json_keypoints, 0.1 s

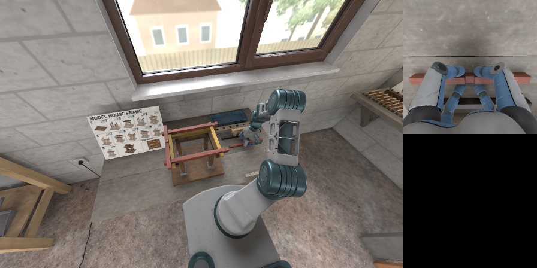R 473 -314 21, 0 0 -100, 72 69 0, 35, tips 0 -28 157, 26 0 157, 0 26 157, -29 0 157. Base. Head -14 52. Camera 13 144 828, 60 -15 -78, -25 -97 0
{"arm": {"points": [472.7, -314.4, 141.4, 452.8, -333.2, 21.4, 492.3, -295.3, 21.4], "thumb": [0.0, -27.7, 157.1], "index": [26.0, 0.0, 157.3], "middle": [0.0, 26.0, 157.3], "ring": [-28.7, 0.0, 157.1]}, "base": [0.0, 0.0, 0.000], "head": [-0.251, 0.902]}

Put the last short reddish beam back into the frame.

{"arm": {"points": [472.7, -314.4, 141.4, 456.2, -330.0, 21.4, 488.9, -298.6, 21.4], "thumb": [0.0, -23.1, 157.1], "index": [23.5, 0.0, 157.4], "middle": [0.0, 20.4, 157.4], "ring": [-24.1, 0.0, 157.0]}, "base": [0.1, 0.0, 0.000], "head": [-0.253, 0.901]}
